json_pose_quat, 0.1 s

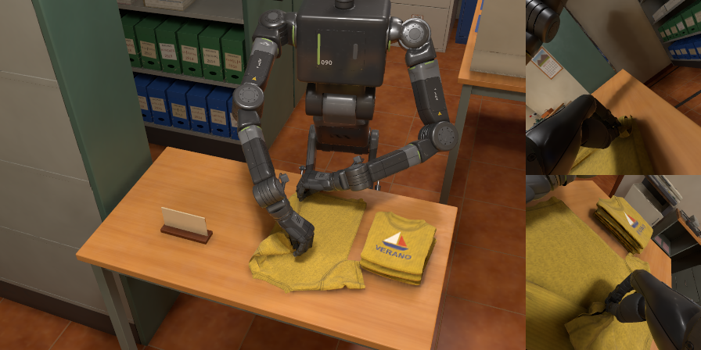R 577 -51 27, -1 -14 -99, 9 99 -14, 0, tips 15 42 124, 22 51 126, 8 51 125, -13 47 122, -28 49 109. L 335 -71 20, -8 -42 -90, 16 89 -43, 0, tips 14 -44 123, 22 -53 126, 5 -44 124, -12 -47 122, -28 -49 109. Base. Camera 1717 157 1260, -75 -20 -64, -22 98 -5
{"right": {"position": [0.577, -0.051, 0.027], "rotation": [0.001, -0.044, -0.997, 0.068], "gripper": 0.000, "thumb": [0.015, 0.042, 0.124], "index": [0.022, 0.051, 0.126], "middle": [0.008, 0.051, 0.125], "ring": [-0.013, 0.047, 0.122], "little": [-0.028, 0.049, 0.109]}, "left": {"position": [0.335, -0.071, 0.020], "rotation": [0.023, -0.086, -0.972, 0.218], "gripper": 0.000, "thumb": [0.014, -0.044, 0.123], "index": [0.022, -0.053, 0.126], "middle": [0.005, -0.044, 0.124], "ring": [-0.012, -0.047, 0.122], "little": [-0.028, -0.049, 0.109]}, "base": [0.000, 0.000, 0.000]}

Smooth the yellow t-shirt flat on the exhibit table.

{"right": {"position": [0.577, -0.051, 0.029], "thumb": [0.018, 0.062, 0.113], "index": [0.020, 0.044, 0.122], "middle": [0.005, 0.049, 0.122], "ring": [-0.013, 0.055, 0.122], "little": [-0.029, 0.056, 0.110]}, "left": {"position": [0.334, -0.071, 0.023], "thumb": [0.017, -0.062, 0.113], "index": [0.020, -0.043, 0.121], "middle": [0.005, -0.048, 0.123], "ring": [-0.013, -0.055, 0.122], "little": [-0.030, -0.056, 0.109]}}
